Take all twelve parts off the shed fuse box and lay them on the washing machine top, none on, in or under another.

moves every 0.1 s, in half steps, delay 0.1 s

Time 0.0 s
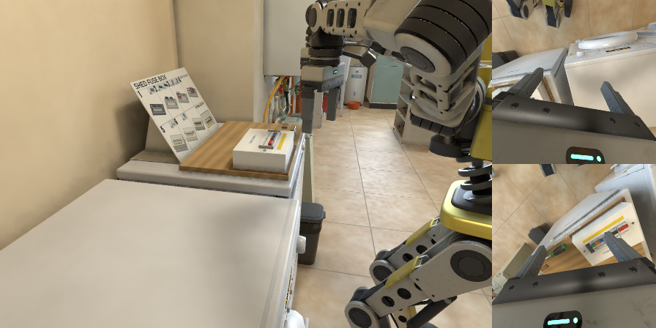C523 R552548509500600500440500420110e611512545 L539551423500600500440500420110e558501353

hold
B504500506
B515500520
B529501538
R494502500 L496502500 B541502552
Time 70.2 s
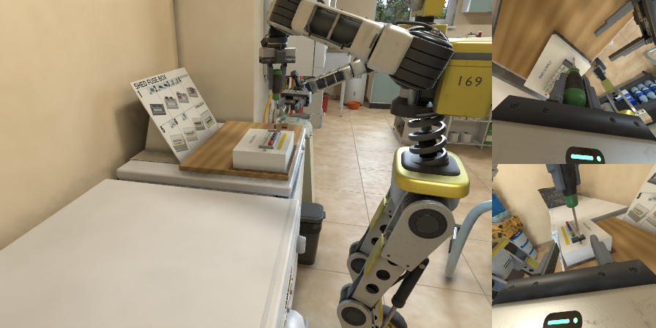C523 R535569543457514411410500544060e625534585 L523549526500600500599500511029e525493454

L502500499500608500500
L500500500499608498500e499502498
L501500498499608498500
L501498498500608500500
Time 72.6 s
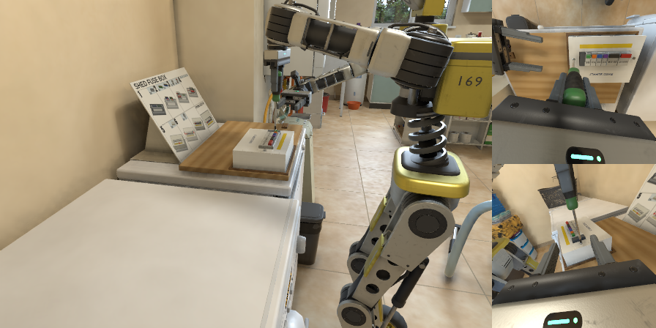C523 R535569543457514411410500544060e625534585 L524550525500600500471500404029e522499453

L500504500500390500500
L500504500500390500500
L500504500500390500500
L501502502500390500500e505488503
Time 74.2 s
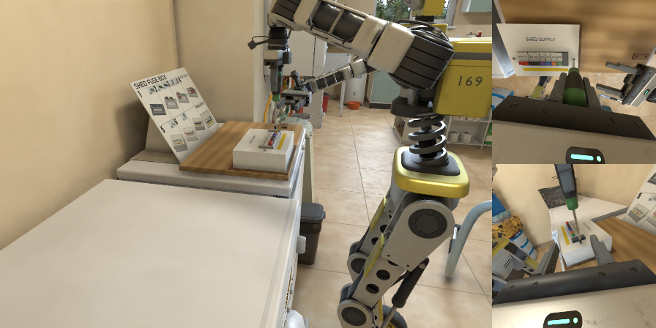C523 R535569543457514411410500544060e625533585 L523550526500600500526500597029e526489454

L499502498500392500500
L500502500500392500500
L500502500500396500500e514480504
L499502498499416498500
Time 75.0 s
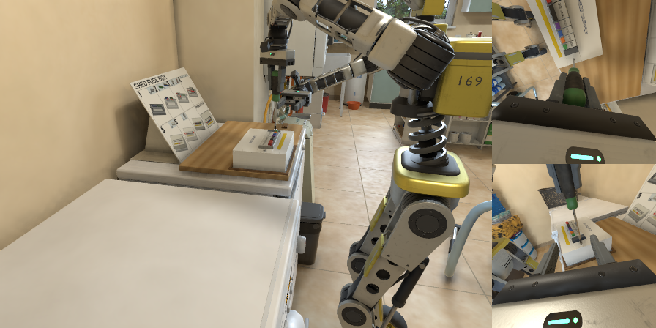C523 R535569543457514411410500544060e625533585 L523550525500600500428500570029e529484454

L500502500500500500500
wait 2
L500500500
L500498500
L500496500
L500490500
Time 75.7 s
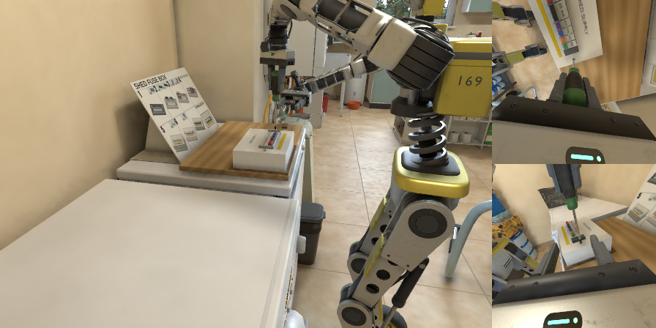C523 R535569543457514411410500544060e625533585 L523550525500600500428500570029e529484454

L500486500
L500486500
L500488500
L500488500
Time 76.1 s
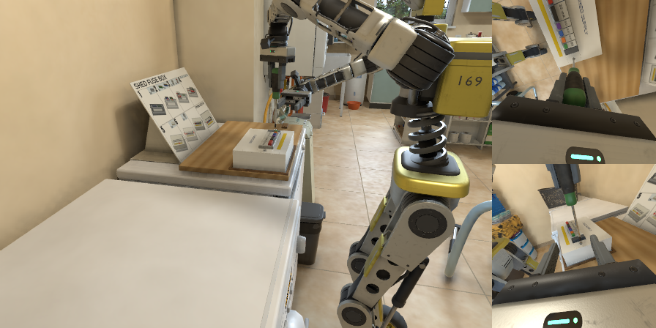C523 R535569543457514411410500544060e625533585 L523548525500600500428500570029e530483454

L500492500
L500494500
hold
hold
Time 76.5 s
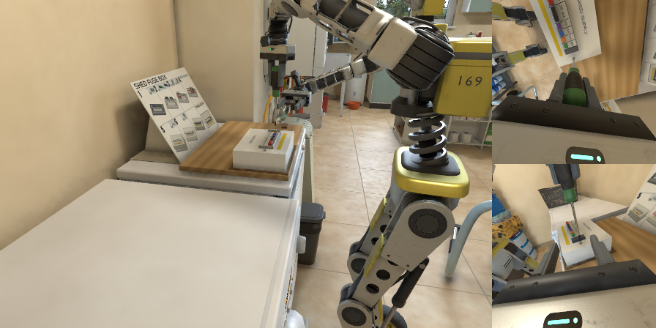C523 R535569543457514411410500544060e625533585 L523546525500600500428500570029e530483454

hold
L500496500500506500500
L500492500500514500500
L500486500500524500500
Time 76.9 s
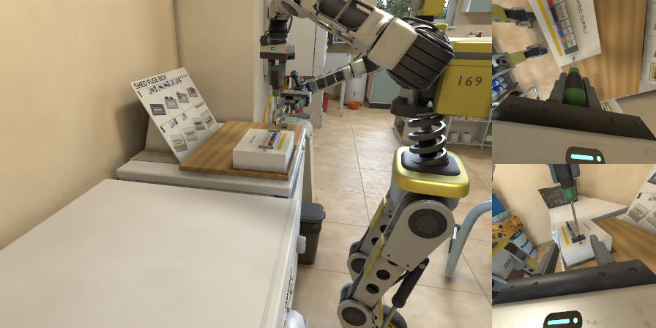C523 R535569543457514411410500544060e625533585 L523545525500600500432500573029e530483454

L499482498500536500500
L496478495500548500500
L495478489500560500500
L495480481500570500500
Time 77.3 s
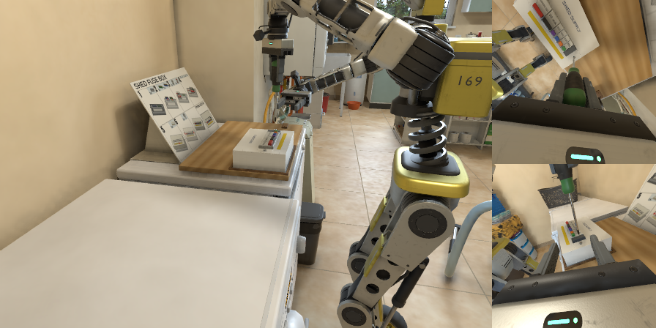C523 R535569543457514411410500544060e625533585 L523542524500600500455500589029e529483453

L495482474498578501500
L493488469500580500500
L492494463500580500500
L490496459499580498500
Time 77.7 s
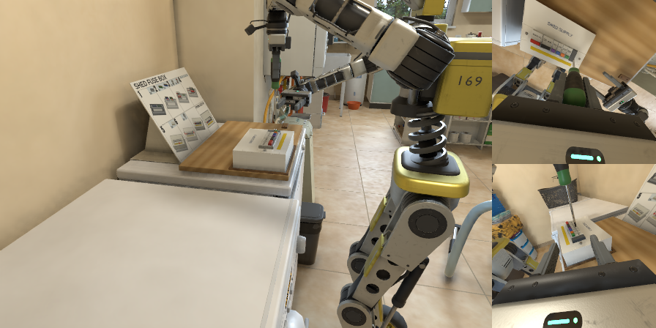C523 R535569543457514411410500544060e625533585 L521539518500600500517500599029e524482445

L492496457499580498500
L492496457500580500500
L490496457500580500500
L488498458498580501500
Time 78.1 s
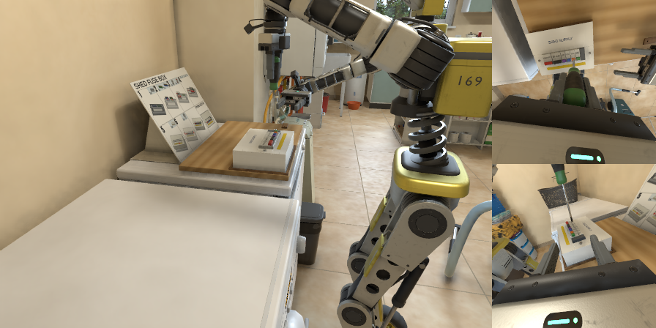C523 R535569543457514411410500544060e625533585 L520538509500600500564500577029e520483438

L490500457500580500500
L490500459500580500500e484506459
L490498457500580500500
L492500457498580501500
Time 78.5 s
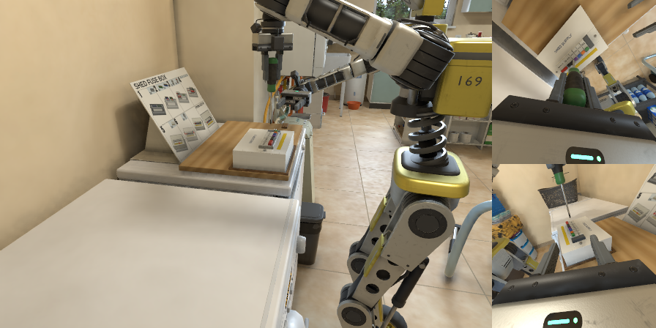C523 R535569543457514411410500544060e625534585 L517538499500600500598500521029e515485427

L492502457499580498500
L490502457499580498500
L489500455500580500500
L490502457500580500500
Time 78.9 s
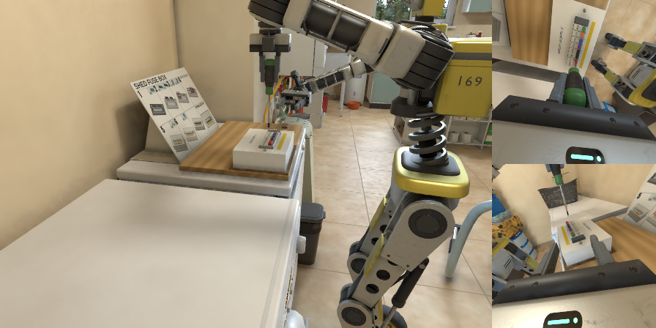C523 R535569543457514411410500544060e625534585 L515538491500600500595500470029e512488420

L490502457500580500500
L490504459498578501500
L492506463498576501500e496512464
L493510469499572498500e497510468
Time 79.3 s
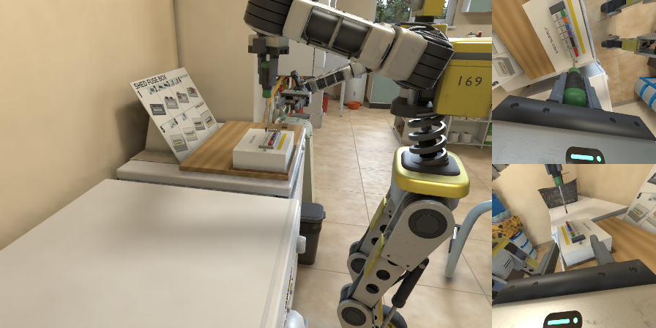C523 R535569543457514411410500544060e625534585 L513539481500600500558500419029e510493410

L495514474499566498500e495518476
L497520482500562500500e495520483
L497524488500556500500
L498526494500550500500
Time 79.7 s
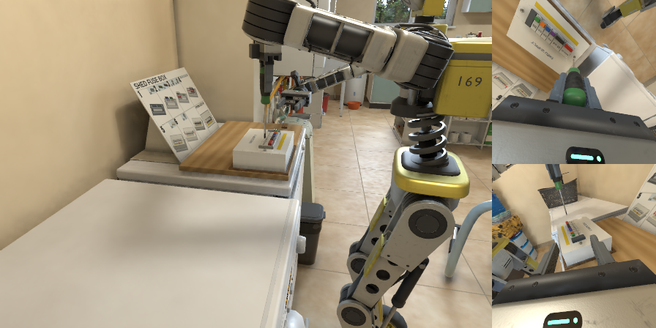C523 R535569543457514411410500544060e625534585 L512543477500600500516500401029e509497405

L499526498500542500500
L500522500500534500500
L500516500500526500500
L500510500500518500500
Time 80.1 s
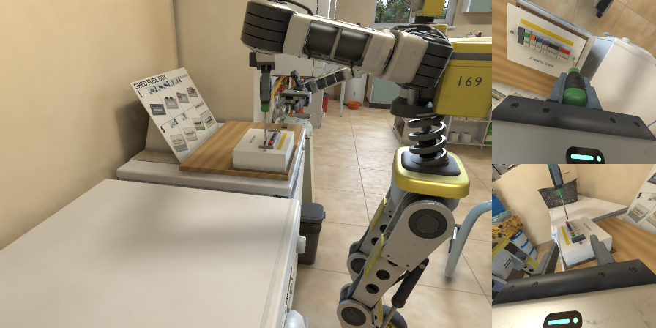C523 R535569543457514411410500544060e625534585 L512548477500600500491500400029e509500405

L500506500500510500500
L500504500500504500500
L500500500500502500500
hold
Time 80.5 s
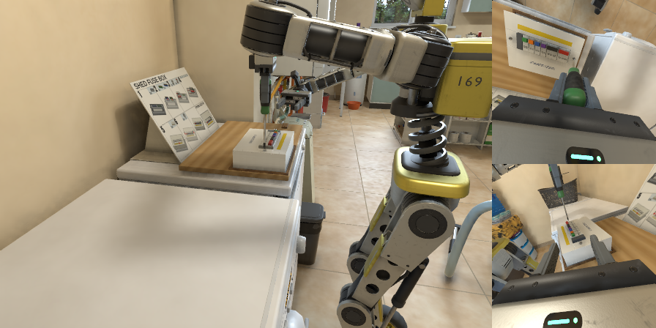C523 R535569543457514411410500544060e625534585 L512549477500600500484500401029e508501405

hold
L502504499
L502510499
L502512499
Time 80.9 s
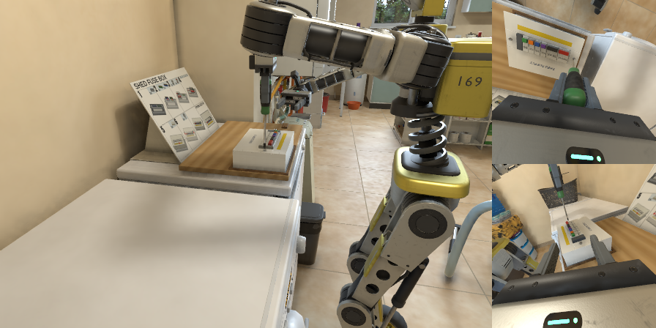C523 R535569543457514411410500544060e625534585 L512550477500600500484500401029e508501405

L500510500
L500508500
L500508500500498500500
L500508500500484500500
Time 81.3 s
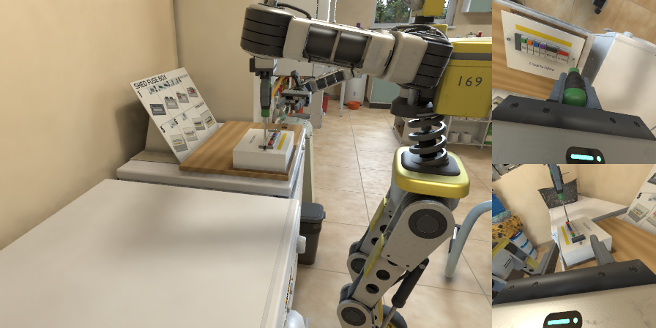C523 R535569543457514411410500544060e625534585 L512551477500600500485500401029e508502405

L500508500500464500500
L500508500500438500500
L501508502500418500500e502490499
L501508502500410500500e502488501
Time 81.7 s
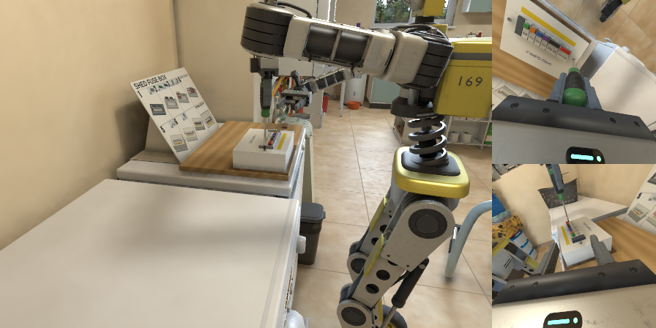C523 R535569543457514411410500544060e625534585 L512551477500600500525500403029e508501405

L501508502500408500500e502490499
L498508501500408500500
L498506501499406498500
L498506501500406500500
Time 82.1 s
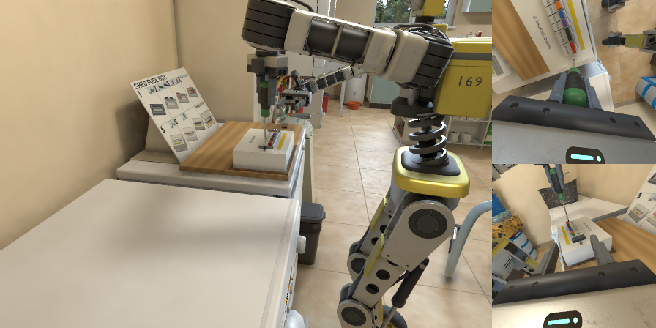C523 R535569543457514411410500544060e625534585 L512551477500600500580500440029e509498405

L500506500500406500500
L500506500500408500500
L498504501500408500500e504484499
L498504501500408500500
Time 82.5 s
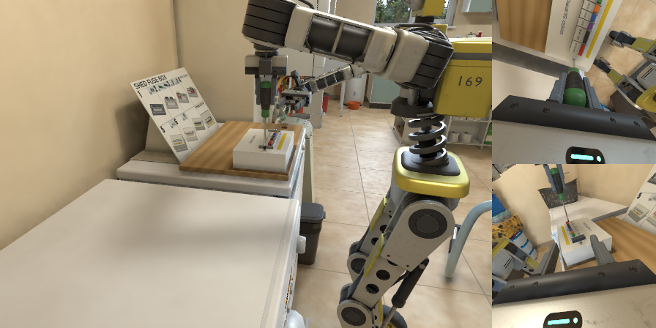C523 R535569543457514411410500544060e625534585 L512551477500600500600500503029e509496405

L500504500500406500500
L500504500500406500500
L500504500500408500500
L498504501500408500500
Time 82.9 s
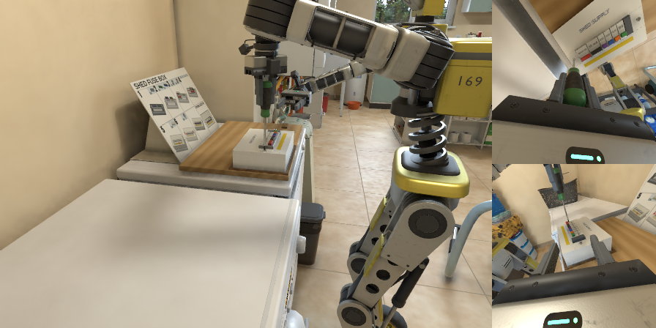C523 R535569543457514411410500544060e625533585 L512551477499600500576501565029e510494405

L498504501500408500500e504486501
L500506500500408500500
L500506500500408500500
L500506500500408500500
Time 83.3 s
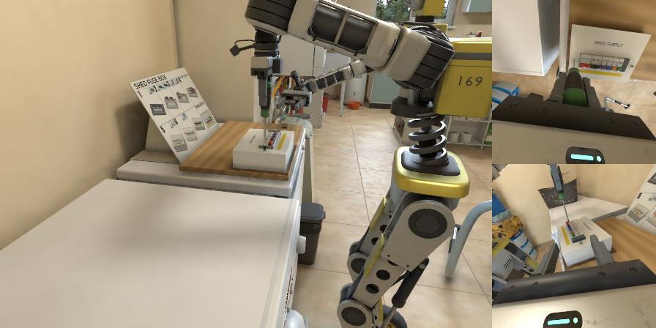C523 R535569543457514411410500544060e625534585 L512551477500600499518501598029e511491405

L500506500502406499500e506484500
L499506498502406499500
L500506500500408500500
L500506500500408500500
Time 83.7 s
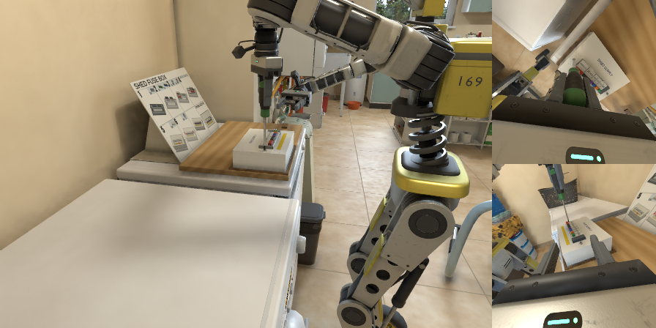C523 R535569543457514411410500544060e625534585 L512551477500600500453500588029e512488405

L500506500500410500500
L499506498500428500500
L500506500500450500500
L500506500500474500500
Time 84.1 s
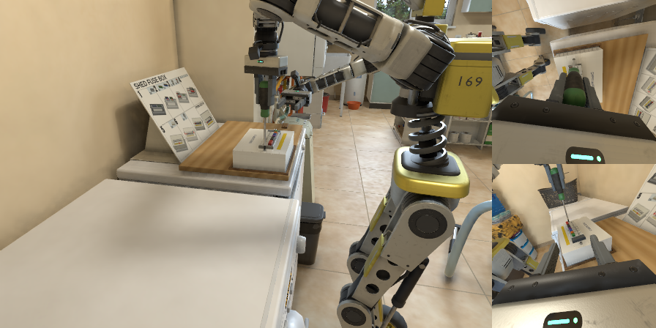C523 R535569543457514411410500544060e625534585 L512551477500600500417500555029e513486406

hold
hold
L500502500
L500498500
L500494500
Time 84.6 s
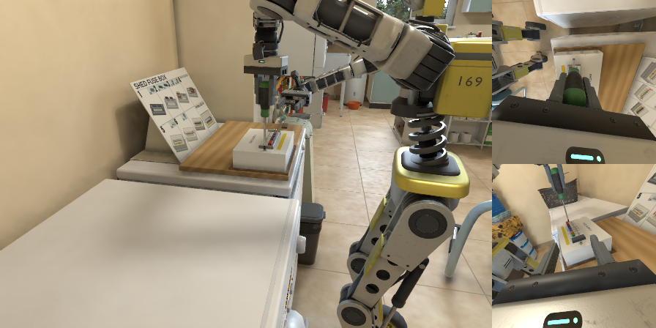C523 R535569543457514411410500544060e625534585 L512551477500600500413500549029e513485406

L500490500500502500500
L500492500500518500500
L500496500500542500500
L500498500500572500500e496510499
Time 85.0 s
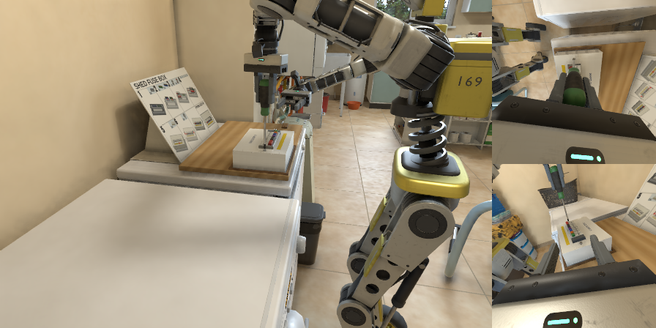C523 R535569543457514411410500544060e625534585 L512550477500600500418500557029e513485405

L498500501500594500500
L499500502500604500500
L501500502500606500500
L501500502500608500500e494516500
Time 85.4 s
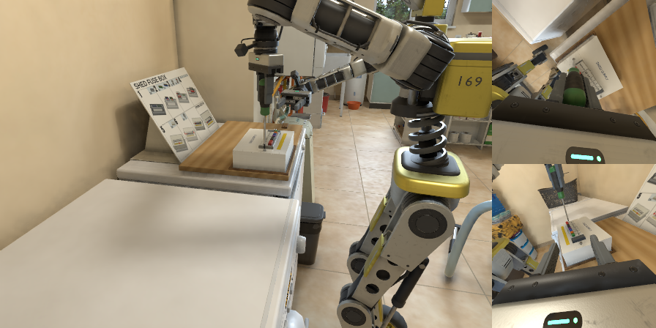C523 R535569543457514411410500544060e625534585 L511550477500600500472500596029e512489405

L502500501500608500500
L501500502500608500500
L501500502500608500500
L500500500500608500500e496514499
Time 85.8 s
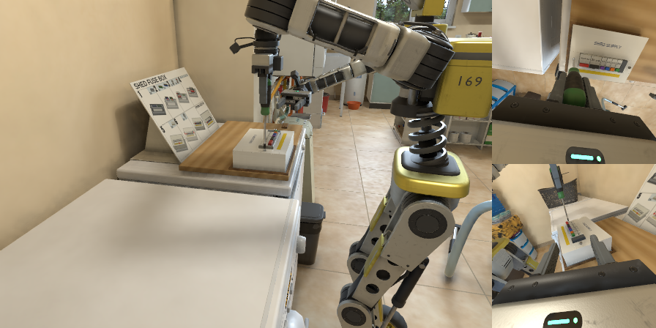C523 R535569543457514411410500544060e625533585 L512550477500600500540500592029e511492405

L502500499500608500500
L502500499499608498500
L502500499499606498500
L500500500500606500500e498508501
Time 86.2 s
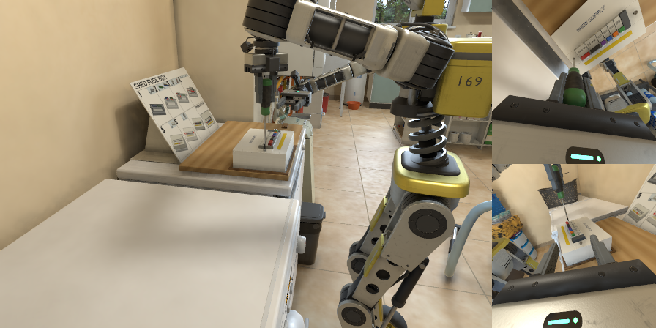C523 R535569543457514411410500544060e625534585 L512550477500600500594500535029e510495405

L502500499500608500500
L502500501500608500500
L502500499500608500500
L499500498500608500500
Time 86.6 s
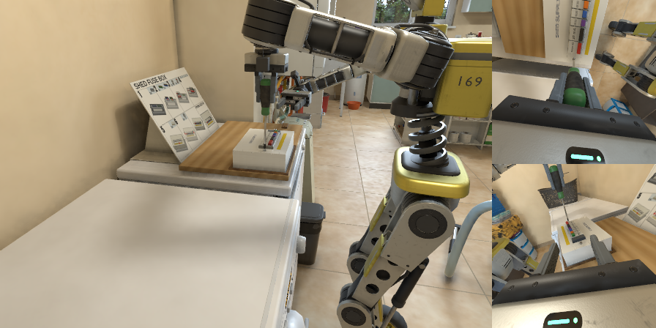C523 R535569543457514411410500544060e625534585 L512550477500600500587500450029e509499405

L499500498499608498500
L500498500499608498500e498506501
L499498498500608500500
L499500498500608500500
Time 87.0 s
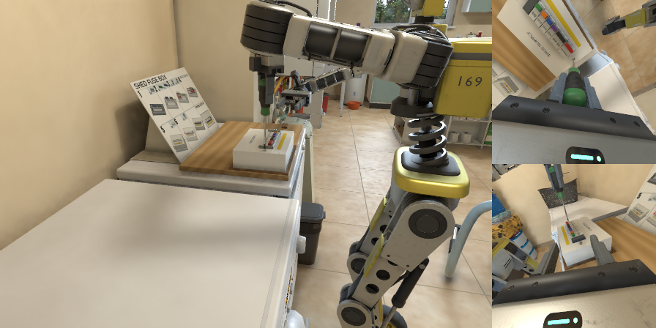C523 R535569543457514411410500544060e625533585 L512550477500600500525500403029e508501405

L499500498500604500500
L500500500500582500500
L500500500500558500500
L500500500500532500500
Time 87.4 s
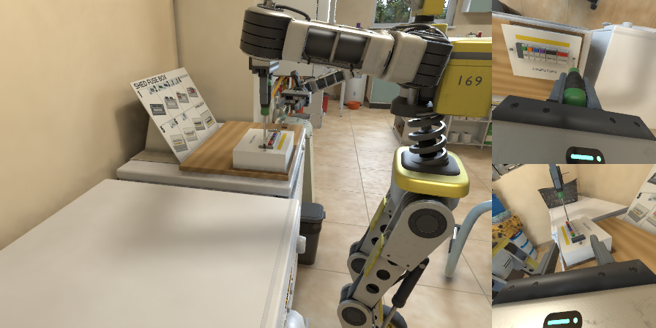C523 R535569543457514411410500544060e625533585 L512550477500600500460500409029e508503405

hold
hold
L500504500
L502506499
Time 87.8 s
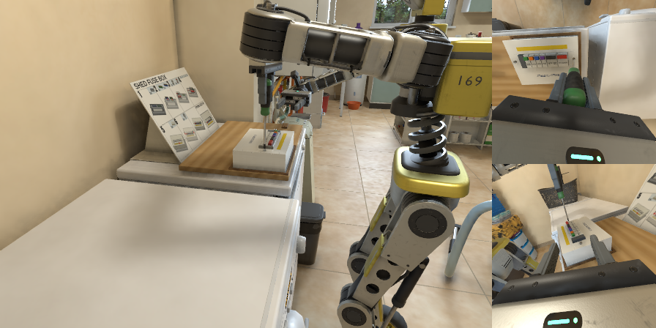C523 R535569543457514411410500544060e625533585 L512550477500600500451500413029e508504405

L502508499
L500508500500496500500
L500506500500480500500
L500504500500458500500e502492499
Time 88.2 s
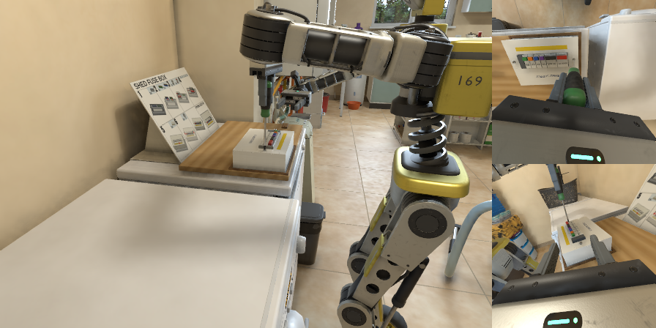C523 R535569543457514411410500544060e625533585 L512551477500600500452500412029e508504405

L501504502500430500500
L501504502500406500500
L501504502500394500500
L500504500500390500500
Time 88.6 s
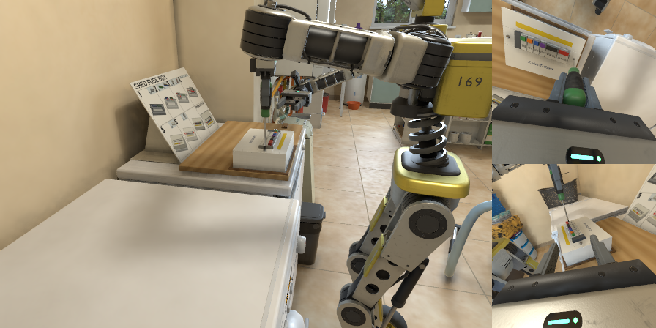C523 R535569543457514411410500544060e625534585 L512551477500600500497500400029e508502405

L500504500500390500500e502486501
L500504500500392500500
L500504500500392500500
L500504500500390500500
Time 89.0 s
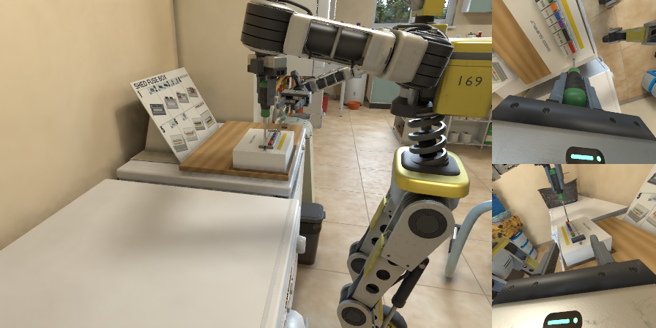C523 R535569543457514411410500544060e625533585 L512551477500600500576500435029e509499405

L498504501500390500500
L498504501500390500500e504484501
L498504501500392500500
L500504500500392500500
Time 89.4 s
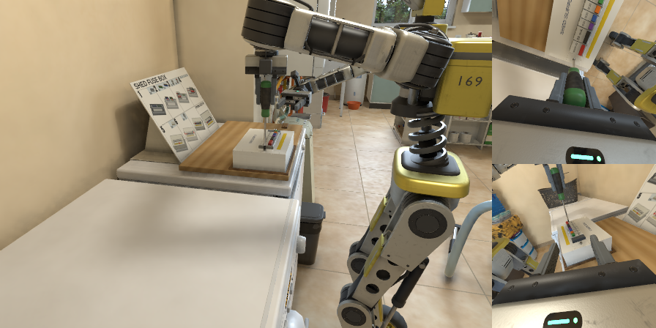C523 R535569543457514411410500544060e625534585 L512551477500600500600500509029e509497405

L500504500500390500500
L500504500500390500500
L498504501500392500500e504482501
L498504501500392500500
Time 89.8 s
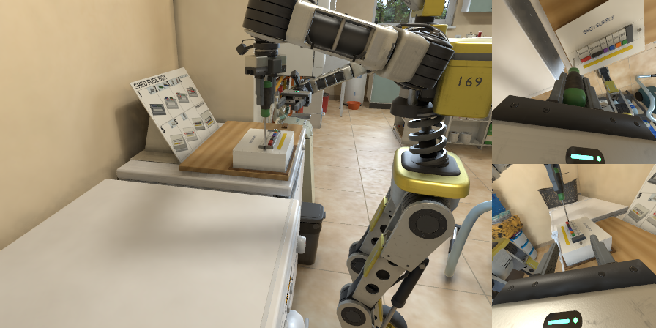C523 R535569543457514411410500544060e625534585 L512551477499600500571501570029e510495405

L499504498500390500500
L499504498500390500500
L499504498500390500500
L500504500500392500500e508480500
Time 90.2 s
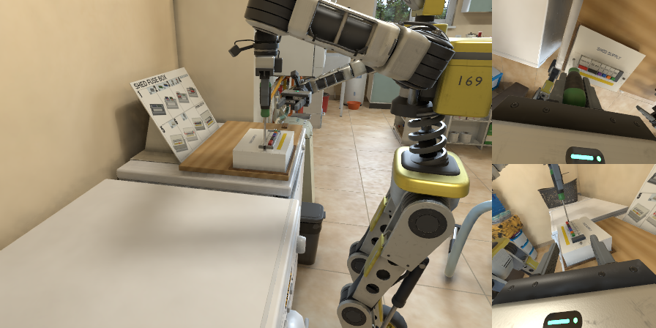C523 R535569543457514411410500544060e625533585 L512551477500600500490500600029e511491405

L502504499500392500500
L502504499500394500500
L502504499500414500500
L500504500500440500500
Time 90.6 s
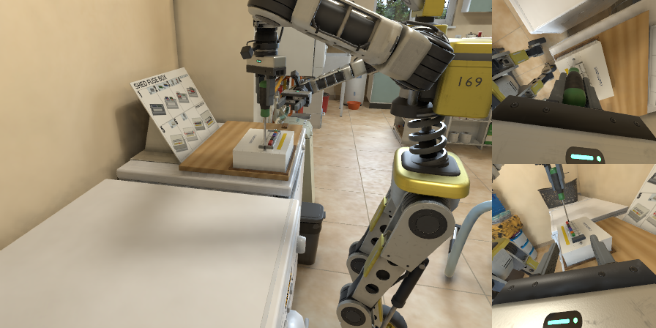C523 R535569543457514411410500544060e625534585 L512551477500600500424500565029e513487405

L500504500500468500500
hold
hold
L500500500
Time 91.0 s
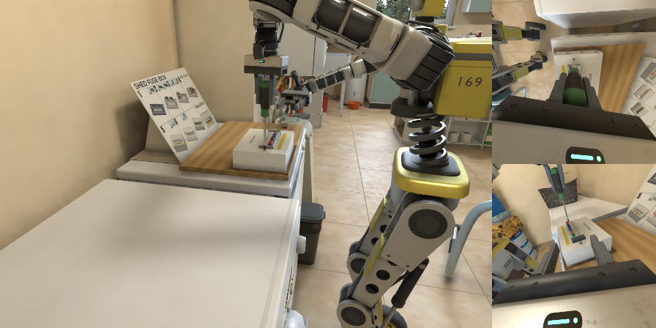C523 R535569543457514411410500544060e625534585 L512551477500600499413500549029e513486406

L500496500
L500492500
L500490500500504500500
L500492500500520500500
L500496500500542500500
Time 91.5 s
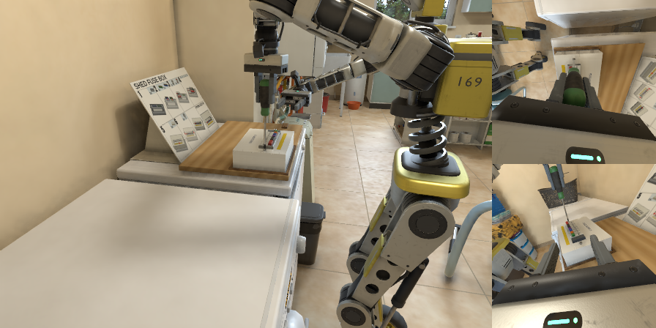C523 R535569543457514411410500544060e625534585 L512550477500600499414500551029e513486405

L500498500500570500500
L500500500500594500500
L501500502500604500500
L499500502500606500500e494514500
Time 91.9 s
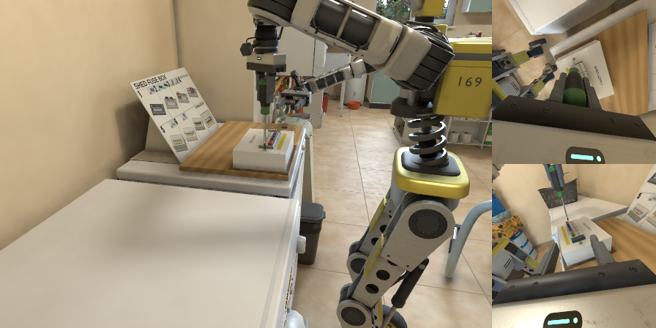C523 R535569543457514411410500544060e625534585 L512549477500600500454500589029e512489405

L501500502500608500500
L501500502500608500500
L500500500500608500500
L501498502499608498500
